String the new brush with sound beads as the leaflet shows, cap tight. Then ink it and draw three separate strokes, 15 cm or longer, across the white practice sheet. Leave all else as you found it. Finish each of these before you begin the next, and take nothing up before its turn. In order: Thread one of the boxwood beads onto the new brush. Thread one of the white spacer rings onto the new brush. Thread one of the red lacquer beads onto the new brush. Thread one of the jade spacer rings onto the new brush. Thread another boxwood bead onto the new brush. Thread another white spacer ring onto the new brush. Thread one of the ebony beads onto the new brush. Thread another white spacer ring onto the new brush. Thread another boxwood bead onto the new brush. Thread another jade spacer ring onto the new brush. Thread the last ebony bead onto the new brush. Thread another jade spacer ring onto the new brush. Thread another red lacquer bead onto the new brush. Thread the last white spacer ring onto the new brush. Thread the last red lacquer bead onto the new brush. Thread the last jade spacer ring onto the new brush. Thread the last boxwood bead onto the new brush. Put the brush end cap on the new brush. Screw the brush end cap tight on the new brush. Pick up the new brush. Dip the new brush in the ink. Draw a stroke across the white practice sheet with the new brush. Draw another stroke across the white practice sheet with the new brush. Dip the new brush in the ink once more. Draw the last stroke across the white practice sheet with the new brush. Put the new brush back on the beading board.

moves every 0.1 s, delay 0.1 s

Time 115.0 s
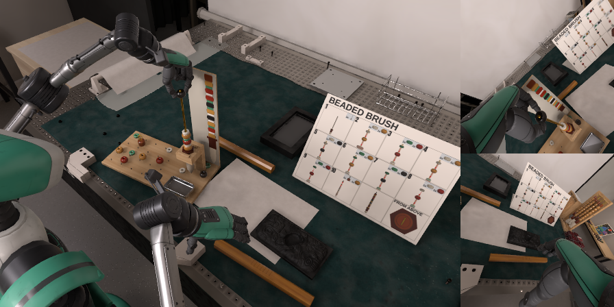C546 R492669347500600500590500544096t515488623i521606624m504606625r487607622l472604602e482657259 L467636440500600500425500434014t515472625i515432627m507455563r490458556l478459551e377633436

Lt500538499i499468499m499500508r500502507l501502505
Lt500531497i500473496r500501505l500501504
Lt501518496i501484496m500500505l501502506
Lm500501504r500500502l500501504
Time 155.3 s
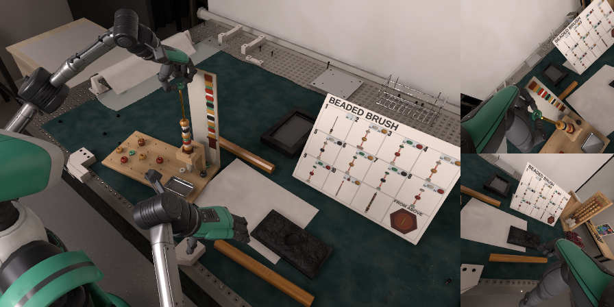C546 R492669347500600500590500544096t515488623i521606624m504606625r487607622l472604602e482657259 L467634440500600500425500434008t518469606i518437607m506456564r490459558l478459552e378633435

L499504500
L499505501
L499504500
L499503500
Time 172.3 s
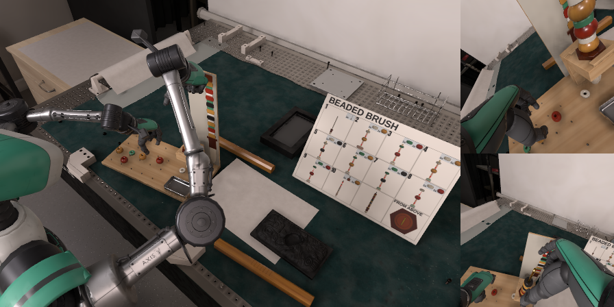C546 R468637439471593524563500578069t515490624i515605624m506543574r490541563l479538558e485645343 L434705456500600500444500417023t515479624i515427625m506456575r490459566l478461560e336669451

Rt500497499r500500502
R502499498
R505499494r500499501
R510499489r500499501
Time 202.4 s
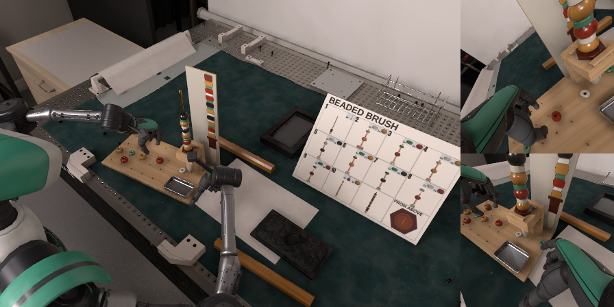C546 R476712414446584496525521594074t515487623i515609622m506543574r490540566l479539559e494686310 L434705456500600500444500417023t515479624i515427625m506456575r490459566l478461560e336668451

hold
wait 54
Rt500501500i500498501
R500500504501500498500t500506502i500487502
R500500507501501495500t500512502i500482498
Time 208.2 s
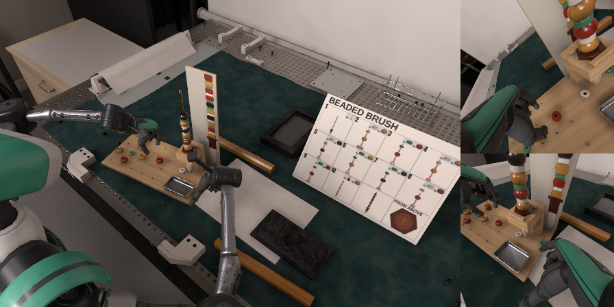C546 R476712414446584496525521594071t515488623i515604624m506543574r490540566l479539559e494686310 L434705456500600500444500417023t515479624i515427625m506456575r490459566l478461560e336668451

R500500510501501492500t500514501i500486496
R500500511502502491500i499490488
R501500512502502491500i501489485
R501501513502502491500t500502496i501489488
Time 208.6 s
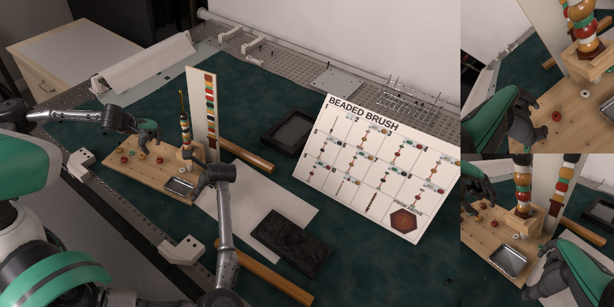C546 R476713418456590499529516594045t515503625i515583616m506543574r490540566l479539559e494685314 L434705456500600500444500417023t515479624i515427625m506456575r490459566l478461560e336668451

R501501513502502490500t500506492i501490495
R500500513502502490500t500512483i500497499
R500501512502502490500t501511485i501496500
R501502511502501491500t501510490i500498500
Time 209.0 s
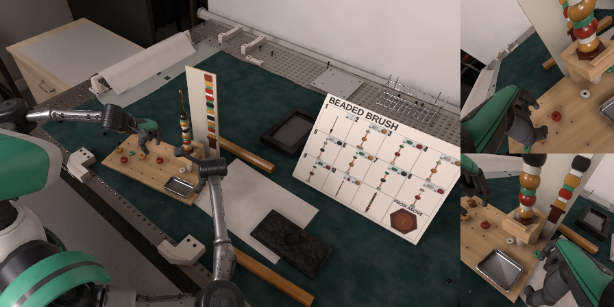C546 R477713425470595502534509594027t516515610i517572608m506543574r490540566l479539559e493685318 L434705456500600500444500417023t515479624i515427625m506456575r490459566l478461560e336668451

R502503511502501491500t500506499i500499500
R502504512501502491500t500505499i501493498m500500499r500500499
R501505512501502491500t500499500i500499500m500501500r499500500
R502506511502502492500t501502499i500501500r499500500
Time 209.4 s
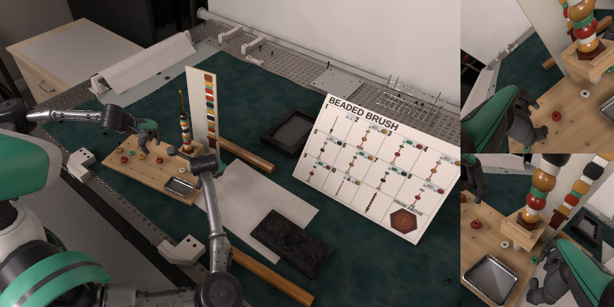C546 R479715429481598504536504593019t516522607i517567607m506543574r490540566l479539559e492684322 L434705456500600500444500417023t515479624i515427625m506456575r490459566l478461560e336668451

R503506511502501495500m500500501r500500501
R503506510r501500500
R502505509500500499500
R501504507t500501500
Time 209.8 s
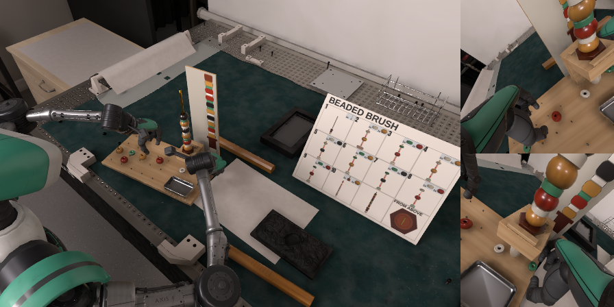C546 R480718433487599505537500593019t517523607i517570607m506544575r490540566l479539559e491685325 L434705456500600500444500417023t515479624i515427625m506456575r490459566l478461560e336668451

R500502504
R500501501
hold
hold
R499505500
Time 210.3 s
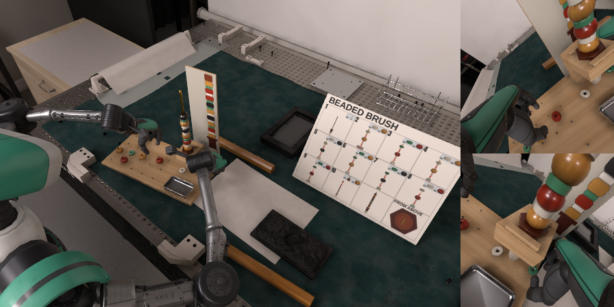C546 R480719435487599505537500593018t517524607i517570607m506544575r491540566l479539559e491685326 L434705456500600500444500417023t515479624i515427625m506456575r490459566l478461560e336668451

R498509501
R499512501
R500510500
R500508500
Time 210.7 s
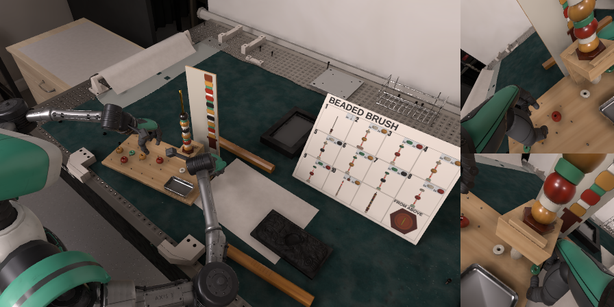C546 R480723435487599505537500593018t517524607i517570607m506544575r491540566l479539559e490687326 L434705456500600500444500417023t515479624i515427625m506456575r490459566l478461560e336668451

R500506500
hold
hold
L500500500
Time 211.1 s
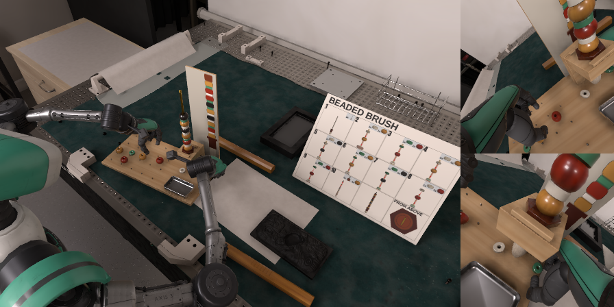C546 R480724435487599505537500593018t517524606i517570607m506544575r491540566l479539559e490687326 L434705456500600500444500417023t515479624i515427625m506456575r490459566l478461560e336668451

hold
Rt500502500i500497500
Rt500504500i500495500
hold
Rt501504500i501495500
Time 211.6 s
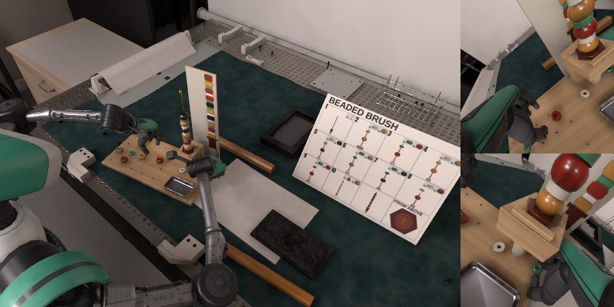C546 R480724435487599505537500593013t517526606i517566607m506543575r491540566l479539559e490687326 L434705456500600500444500417023t515479624i515427625m506456575r490459566l478461560e336668451

Ri501495500
hold
Rt500503501
Rt499500500m500500499
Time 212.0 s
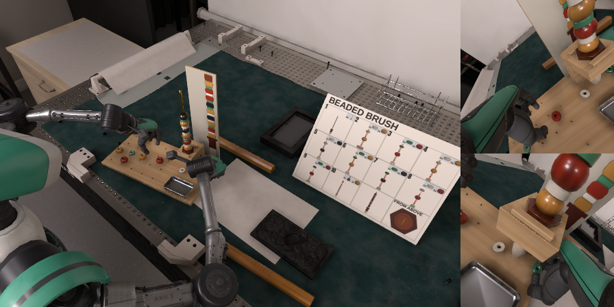C546 R480724435487599506537500593009t518529606i518562608m506543575r491540566l479539559e490687326 L434705456500600500444500417023t515479624i515427625m506456575r490459566l478461560e336668451

Rt500502499i500497498m500500497r500500497l500501498
R500502500l501500497
Rt500503499i500496499m500500497r500500497l501501497
Rm500500497r500500497l501501498
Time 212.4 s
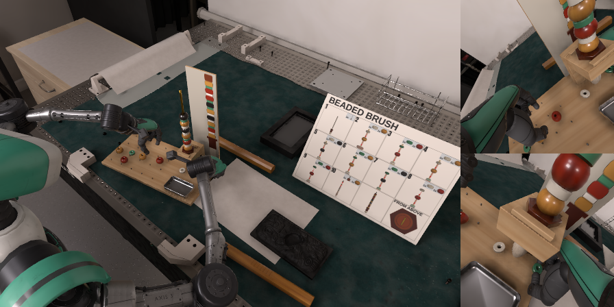C546 R480724435487599506537500593008t518530606i518562607m506544571r491540563l479540556e490687326 L434705456500600500444500417023t515479624i515427625m506456575r490459566l478461560e336668451

Rm500500497l500500498
R500501500m500500497r499500497l500500498
R500497500
R500493499m500500497r500501498l500501498e501501500
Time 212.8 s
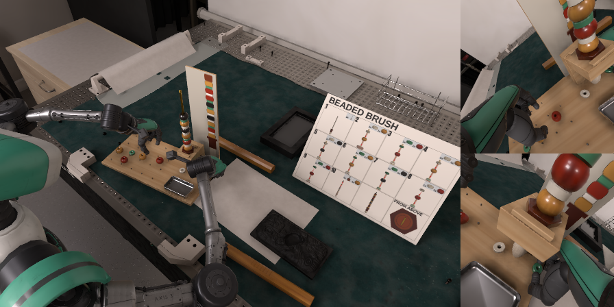C546 R480724435487599505537500593008t518530606i518562608m507544568r490540560l479540554e490687326 L434705456500600500444500417023t515479624i515427625m506456575r490459566l478461560e336668451

R500489495t500501499
R501489492t500500499i501497499m500501499r500502499
R501492494r500501500l500500501
R500497497m500500501r500500501
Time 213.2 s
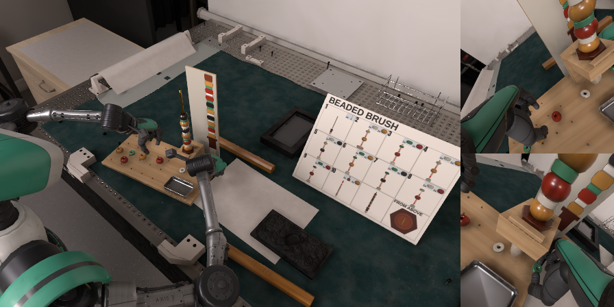C546 R480720433487599506537500593009t518530606i518562608m507544566r490542559l479541553e491687325 L434705456500600500444500417023t515479624i515427625m506456575r490459566l478461560e336669451

Rt500501500m500500502
hold
R500499500
R500495499
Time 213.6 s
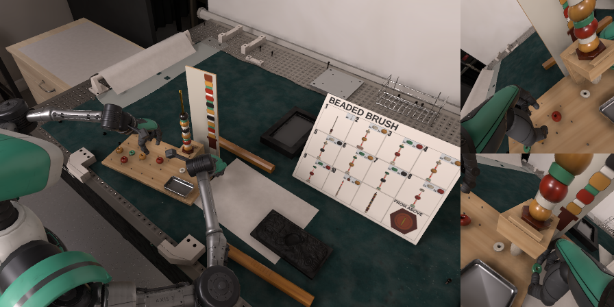C546 R480720433487599505537500593009t518529606i518562608m507544568r490541560l478541554e491686324 L434705456500600500444500417023t515479624i515427625m506456575r490459566l478461560e336669451

R501491498
R502484495
R502478493
R503470491500502500500
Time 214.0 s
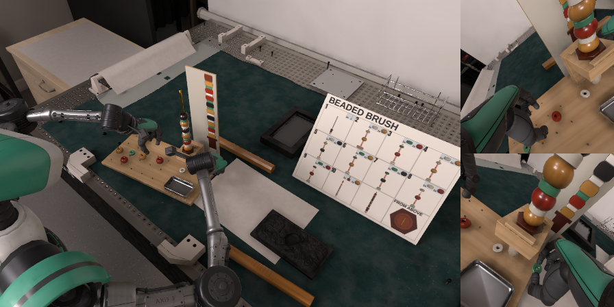C546 R481714431487599506538500593009t518529607i518562608m507544568r490541560l478541554e493684323 L434705456500600500444500417023t515479624i515427625m506456575r490459566l478461560e336669451

R504463489500504500500
R504453489500507500500
R502447490499509500500
R501445494499510500500l500500501
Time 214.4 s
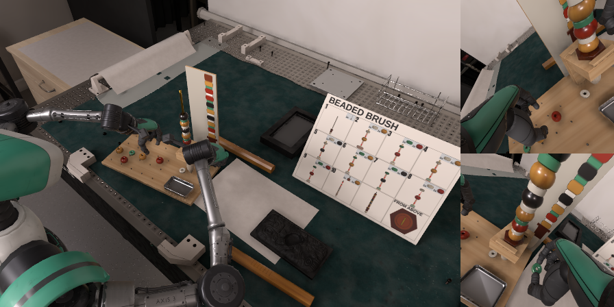C546 R482693427488599507548500588009t518530607i518562608m507544568r490541560l478541554e495677323 L434705456500600500444500417023t515479624i515427625m506456575r490459566l478461560e336669451

R499446497500510500500t500502499m500500499
R497447499500510500500l501500500
R496447499499510500500i500497498r499501499
R496446500499510500500i500496498m500500499l500500499
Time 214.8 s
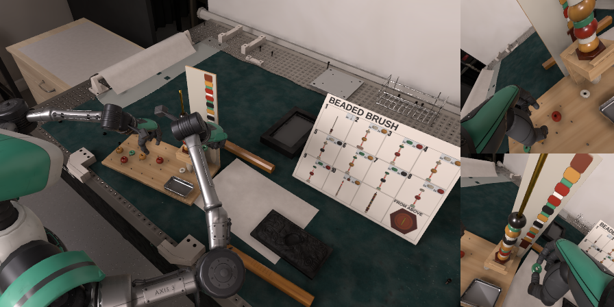C546 R482674426489599508558500581008t518530607i518562608m507544567r490542559l479541554e494666329 L434705456500600500444500417023t515479624i515427625m506456575r490459566l478461560e336669451

R497445500500511500500e492471522
R498444500500511500500t500502499
R498445501500511500500i501496499r500500501
R497444501500510500500m500500501l501500501e486454511
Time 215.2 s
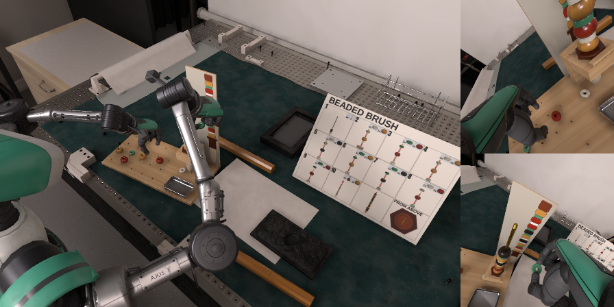C546 R481651427490599510570500571008t518530607i518562608m507544566r490542559l478541554e490653338 L434705456500600500444500417023t515479624i515427625m506456575r490459566l478461560e336669451

R494449501500510499500r500499501e484449507
R486459509500510499500e479454510 Le499500500
R478475519500509500500e475465517
R476488524500506500500e476477519
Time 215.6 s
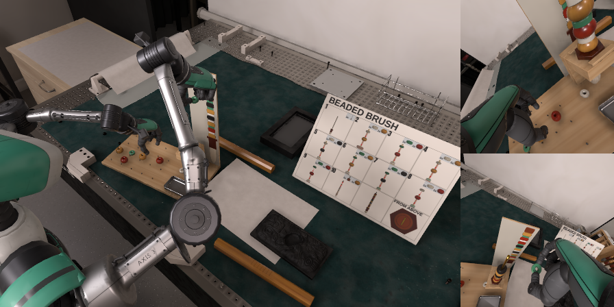C546 R476634430491599511579500561008t518530607i518562608m507544567r490541560l479540555e482634343 L434705456500600500444500417023t515479624i515427625m506456575r490459566l478461560e336669451

R477498522
R482504518
R486502514e489494508
R492502508e494493502
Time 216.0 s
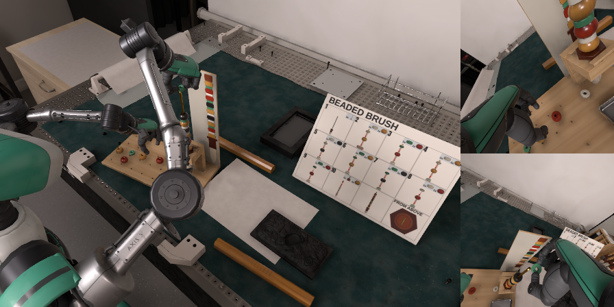C546 R468635439492599511581500559008t518530607i518562608m507544567r490541560l479540555e475631349 L434705456500600500444500417023t515479624i515427625m506456575r490459566l478461560e336669451

R496500504e497494499
hold
hold
R500500500
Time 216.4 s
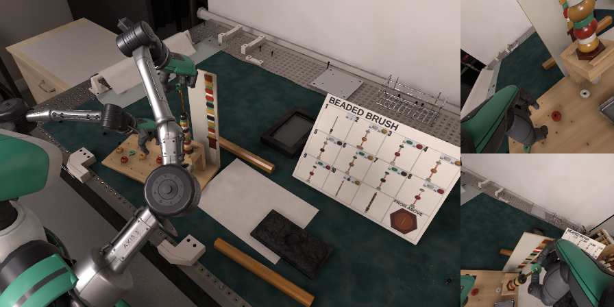C546 R467635440492599511581500559008t518530607i518562608m507544567r490541560l479540555e474629349 L434705456500600500444500417023t515479624i515427625m506456575r490459566l478461560e336669451

hold
R500500500
R500502500
R501504500e502499496
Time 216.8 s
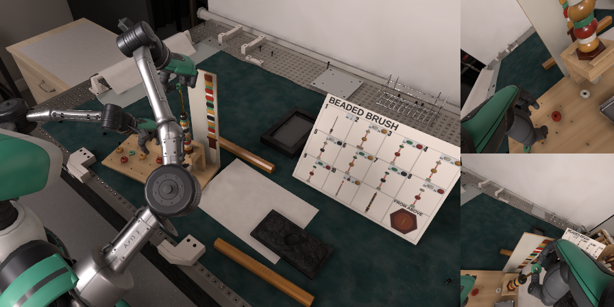C546 R467635440492599511581500559008t518530607i518562608m507544567r490541560l479540555e474629349 L434705456500600500444500417023t515479624i515427625m506456575r490459566l478461560e336669451

R501506499e503497494
R501505499e503497494
R501504500
R501505500
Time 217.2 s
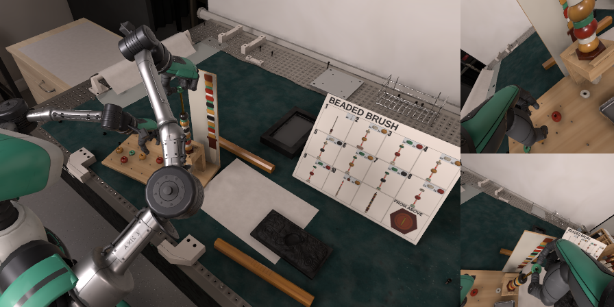C546 R467638440492599511581500559008t518530607i518562608m507544567r490541560l479540555e475628347 L434705456500600500444500417023t515479624i515427625m506456575r490459566l478461560e336668451

R501506500
R501504500
R501503500
hold
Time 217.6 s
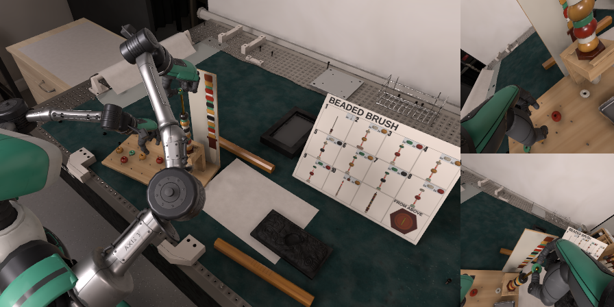C546 R468639440492599511581500559007t518531607i518561608m507544567r490541560l479540555e476629347 L434705456500600500444500417023t515479624i515427625m506456575r490459566l478461560e336668451

hold
hold
Rt500501499i500498500
Ri500499500
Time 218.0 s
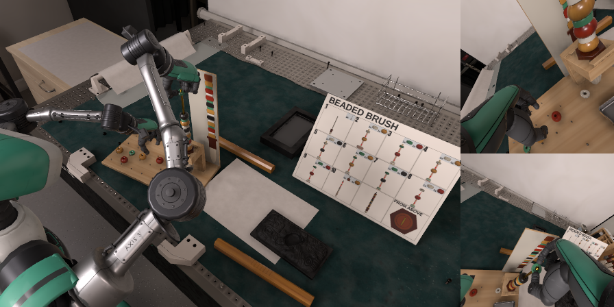C546 R468639440492599511581500559007t518531607i518562608m507544567r490541560l479540555e476629347 L434705456500600500444500417023t515479624i515427625m506456575r490459566l478461560e336668451

Rt500499500i500500499
Rt500498500i500501499
Rt500497500i500502499
Rt500497500i500503500
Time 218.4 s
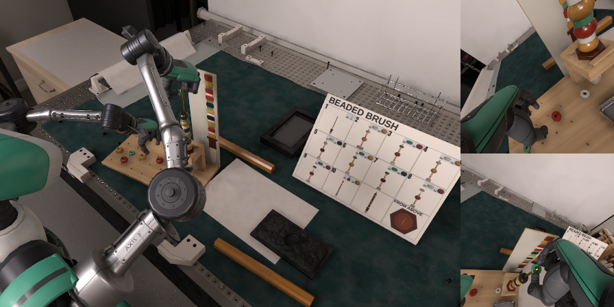C546 R468639440492599511581500559011t518528607i518563608m507544567r490541560l479540555e476629347 L434705456500600500444500417023t515479624i515427625m506456575r490459566l478461560e336668451

Rt499495500i499507500m500500501r500500501l500500501
Rt499490501i499511500m500499504r500499503l500499502
Rt498491500i499511500m500499505r500499504l500498503
Ri499507500m500500505r500499503l501499503
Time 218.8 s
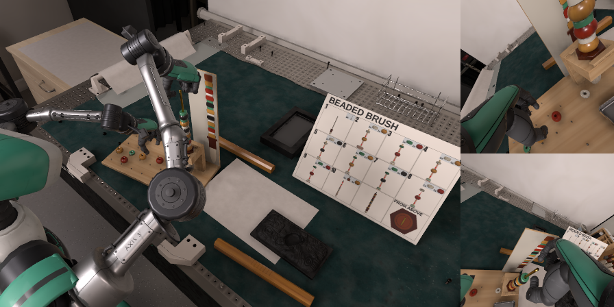C546 R468639440492599511581500559026t516518607i517575608m507543572r490540563l478539557e476629347 L434705456500600500444500417023t515479624i515427625m506456575r490459566l478461560e336668451

Rr500500502l500500502
Rr500500502l500500502
hold
Rm500500501
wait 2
R503499496
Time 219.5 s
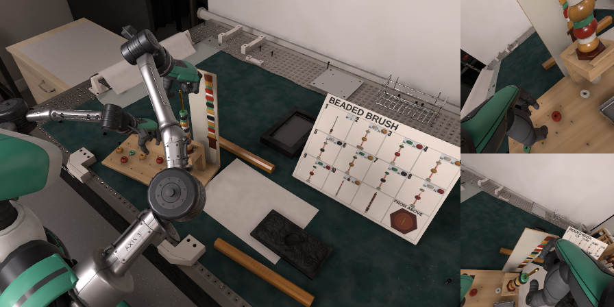C546 R468639440492599511581500559028t516517607i516577608m506544574r490540566l478539560e476629347 L434705456500600500444500417023t515479624i515427625m506456575r490459566l478461560e336668451

R506498491
R509497487502500501500
R511498486504500503500
R512500485508499507500
